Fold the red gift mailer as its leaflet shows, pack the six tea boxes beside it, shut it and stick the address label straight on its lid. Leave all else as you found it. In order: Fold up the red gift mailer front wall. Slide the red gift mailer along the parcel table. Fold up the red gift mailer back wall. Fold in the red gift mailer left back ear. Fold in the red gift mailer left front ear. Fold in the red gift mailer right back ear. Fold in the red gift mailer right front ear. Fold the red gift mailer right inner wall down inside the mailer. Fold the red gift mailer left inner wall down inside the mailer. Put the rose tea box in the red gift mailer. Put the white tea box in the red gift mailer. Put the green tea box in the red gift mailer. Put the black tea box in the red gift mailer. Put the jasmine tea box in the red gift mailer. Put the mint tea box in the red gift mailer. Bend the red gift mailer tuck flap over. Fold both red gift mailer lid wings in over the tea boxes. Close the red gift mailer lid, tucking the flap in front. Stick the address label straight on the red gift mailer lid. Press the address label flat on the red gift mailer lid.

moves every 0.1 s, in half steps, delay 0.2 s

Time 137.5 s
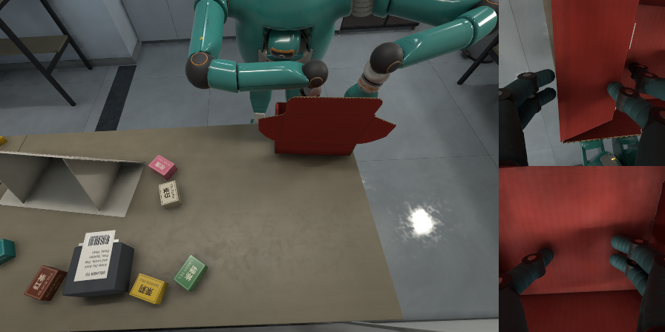C559 R538668384499600500400499506064t500459645i512540647m488540646e464609389 L571656384486599501401486507059t500538645i512462647m488462647e649592412

L502518499500500494500t500493499i500505499m500506499
L503516497500500494500t500495500i500504500m500504500
L503516497500500494500t500496500i500505500m500505500
Rm500502502 L505516497500500494500
L505516497502500494500t500497500i500505500m500505500
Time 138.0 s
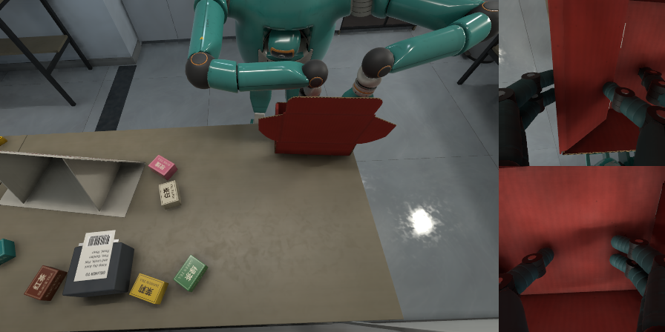C559 R538668384499600500400499506064t500459646i512540647m488540647e464609389 L572660383492600500401492507048t500532645i512467646m488468646e646594409

L505516497501500496500t500497500i500505500
Rt500496500m500503501 L507514498501500496500t500496500m500504500
L507512498499500496500i500504500
L507512498500500494500t500496500m500503500
L507512498t500496500i500503500m500503500
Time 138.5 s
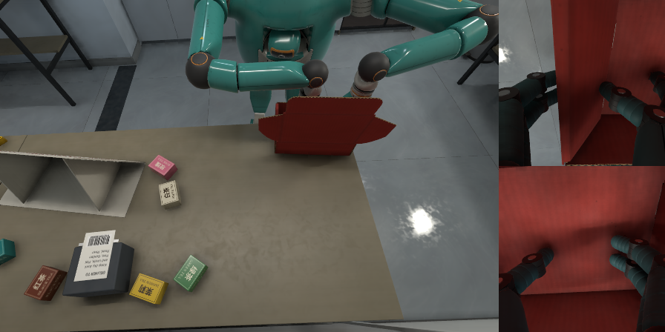C559 R538668384499600500400499506064t500459646i512540647m488540647e464609389 L573663383497600500400497507037t500528645i512473646m488473646e645596408

L507510496t500496500i500503500m500503500
L509508496t500496500i500503500m500503500
L509508498t500496500i500503500m500503500
Ri500498500 L507508498t500495499i500503499m500503499
L507504498t500494499i500504499m500504499
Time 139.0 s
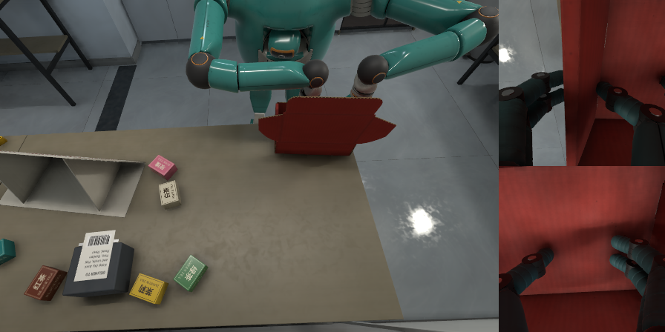C559 R538668384499600500400499506064t500459645i512540647m488540647e465609389 L575665383499600500400499507029t500524645i512477646m488477646e645596408

L507502498501500498500t500493498i500504499m500504499
Rt500496501 L507500496t500492498
L509500496t500491498i500503500m500503500
Lt500490497i500503499m500504499
L507500498t500489497i500504499m500504499
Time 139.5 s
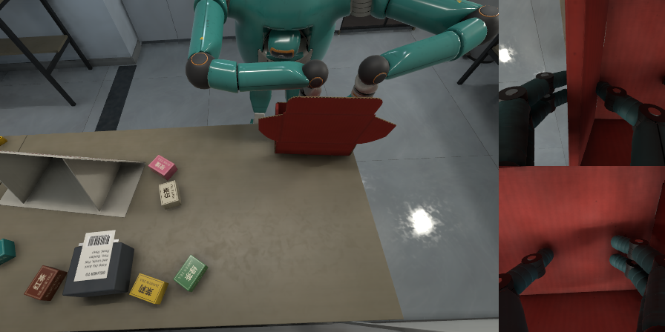C559 R538668384499600500400499506064t500459645i512540646m488540646e464609389 L576665383499600500400499507024t500523645i512482645m488482645e646596409

L509500496t500487496i500504499m500504499
Lt500486496i500504499m500504499
Lt500485495i500504499m500504499
Lt500484495i500504499m500504499
Lt500483494i500505499
Ri500499501 Lt500482494m500505499
L509500496t500481493i500506498m500506498
R498530499t500497501m500504501
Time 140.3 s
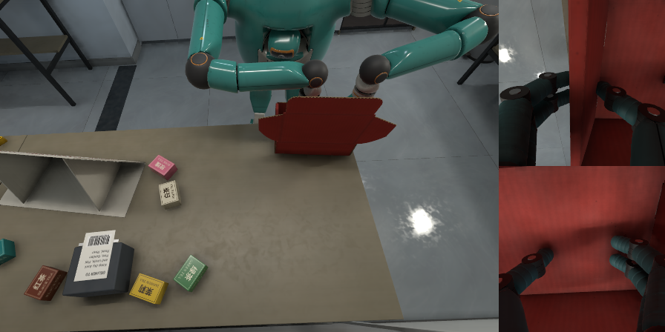C559 R538668384499600500400499506064t500459645i512540646m488540646e464609389 L576665383499600500400499507021t500523645i512485645m488485645e646596409

R498532499 L511498497t500480492i500507497m500507497
R498534499 L509496496t500479492i500508497
L509496496m500508497
L509494496t500478491i500508497
L511494497t500477491i500509497m500509497
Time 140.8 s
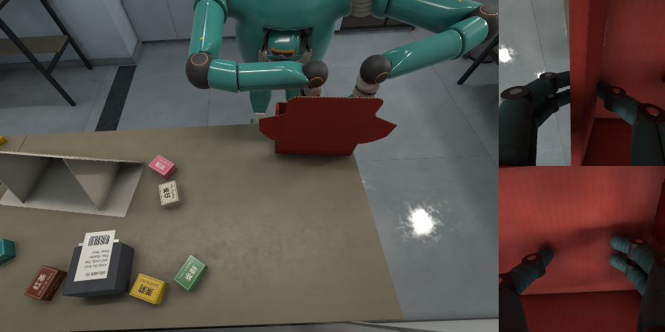C559 R538668384500600500400500506064t500459646i512540646m488540646e464609389 L577665383499600500400499507020t500523645i512486645m488486645e646596409

Lt500476490i500509496
L509494496t500474489i500511496m500510496
Lt500475489i500512496m500511496
Rm500505502 Lt500476489i500512496m500512496
Rt500497500 Lt500477489i500512495m500512495
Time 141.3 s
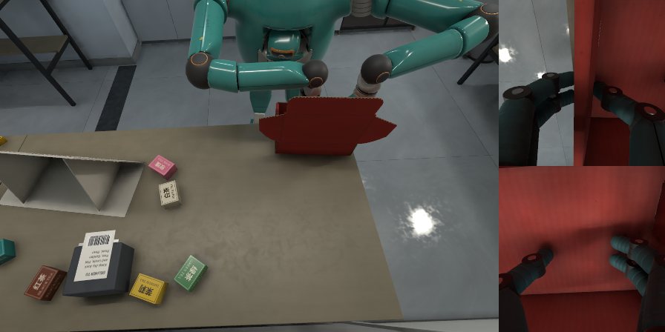C559 R539668384500600500400500506064t500459646i512540646m488540646e464609389 L577665383500600500400500507012t500518645i512488644m488489644e647596410

Lt500482492i500512495m500512495
Rt500497500i500499501
R496526499 Lt500481491i500512495m500512495
R496512499 L503498497
R493484502 L501502496
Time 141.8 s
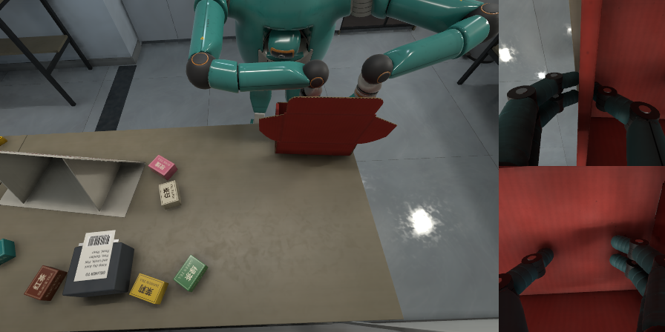C559 R539668384499600500400499506064t500459645i512540647m488540646e465609389 L578664383500600500400500507004t500512644i512491644m488492644e647595410

R492446506 L501504496
R487414511t500501500i500501499m500500499 L498504499
R481406518t500502500m500497498
R461424512501496498500t500504500i500498500m500500499
R434454501500488500500t500501500i500501500m500498499
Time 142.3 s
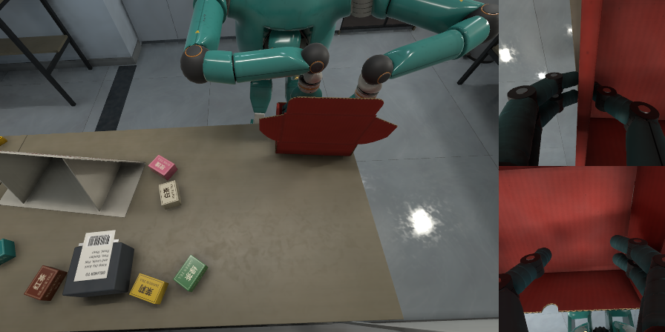C559 R536655386500600500400500506067t500457646i512539647m488543648e462603389 L578665383500600500400500507004t500512644i512491644m488491644e647596410

R415478494502484501500m500499500 L498502499
R411486491502482501500
R414488489502480501500t500499500 L496502499
R413486491500480500500i500501500 L491502495
R410490488499480502500 L482502489500498500500t500482491i500513494m500513494
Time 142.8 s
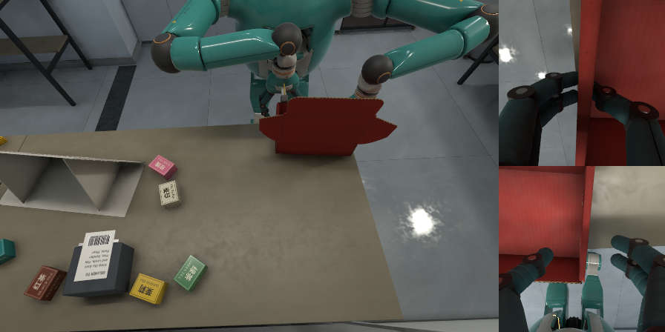C559 R516644385500600500400500494065t500459646i512540647m488541647e445597392 L578665383500600500400500507004t500512644i512491644m488491644e647595410

R405496483499476502500 L471502484e475502477
R404500480502472501500t500499500i500501500m500501500 L464502480500496500500
R406502479502472501500 L457502474
R406504479502472501500 L455504473500496500500
R406498479500472500500 L452502470500496500500
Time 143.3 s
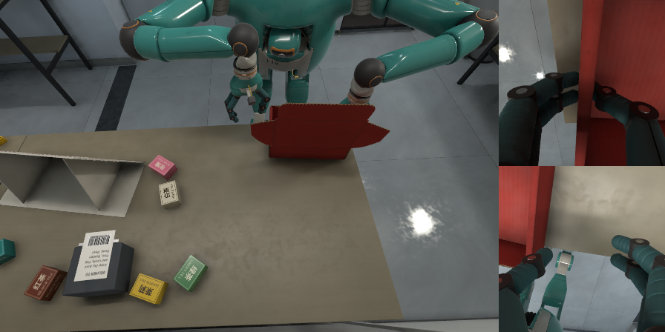C559 R491642381500600500404500471066t500458646i512541647m488541647e423594403 L571665379500600500400500505004t500512644i512491644m488491644e642596405

R404500480499472502500i500501500 L448502469500496500500
R402502480499472502500 L446502469500496500500
R404504472500472500500t500499500m500501500 L448500469499496502500
R408506458500472500500 L450500470499496502500
R410508451500472500500i500501500 L453500473500496500500
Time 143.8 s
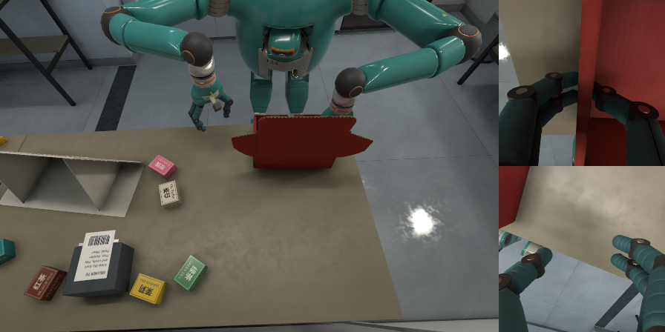C559 R465642375500600500415500447067t500458646i512542647m488541647e406593419 L557665370500600500400500501004t500512644i512491644m488491644e629600396

R410508449499472502500t500499500 L457502474500496500500
R412508449499472502500i500501500m500501500 L461502477
R413508447500470500500 L466500480498498499500
R422510450500474500500 L474500483498498499500
R442514455498480501500 L481500487
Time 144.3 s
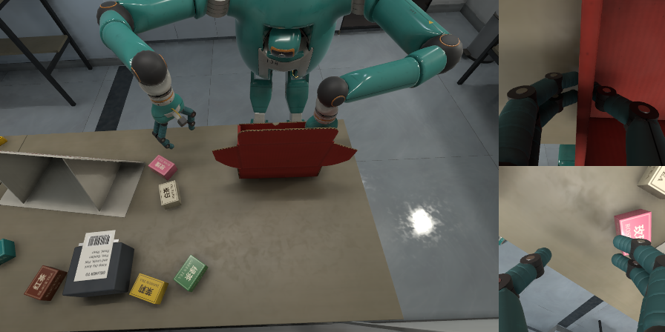C559 R440644362500600501432501427069t500457646i512542647m488542647e401593425 L546665364500600500400500498004t500512644i512491644m488491644e617602389

R457514459498484501500 L489500493499498502500
R461514460499486502500
R469510471499490502500
R485504486 Lt500483492i500514494
hold
